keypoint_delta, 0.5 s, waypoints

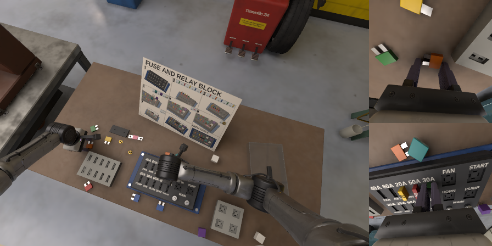R -50 748 67, 0 100 -1, 95 -1 -32, 8. L -472 809 207, 0 100 0, -11 0 -99, 42. Base. Head -11 69. Camera 1661, 0 93 36, 100 0 0

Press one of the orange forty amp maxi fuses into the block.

R501505499505500499491501504 L500500500503500541495500459 B500500500 E500500
